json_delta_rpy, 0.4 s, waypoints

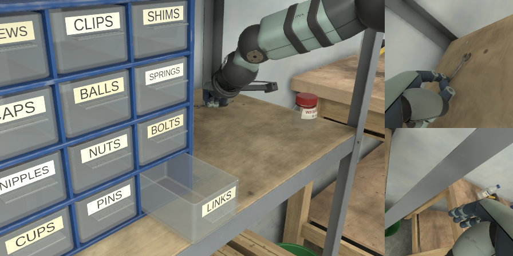R 528 92 223, 0 0 -100, 100 0 0, 81, tips 13 -10 103, 18 89 104, 3 90 105, -11 90 102. L 659 457 -5, 22 8 -97, -92 -32 -23, 0, tips 28 -65 79, 25 -94 101, 4 -34 53, -8 -32 49. Camera -204 522 339, 91 -1 -40, 0 -100 1

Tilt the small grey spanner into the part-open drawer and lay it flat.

{"right": {"position": {"x": 0.6, "y": 0.0, "z": -0.3}, "rotation": {"roll": 0.1, "pitch": 0.0, "yaw": 0.0}}, "left": {"position": {"x": -51.3, "y": -12.0, "z": -4.2}, "rotation": {"roll": -0.5, "pitch": 0.8, "yaw": -16.8}, "index": {"index_x": -1.4, "index_y": 9.1, "index_z": 3.1}, "middle": {"middle_x": 0.0, "middle_y": 0.1, "middle_z": 0.3}, "ring": {"ring_x": 0.0, "ring_y": 0.0, "ring_z": -0.1}}}
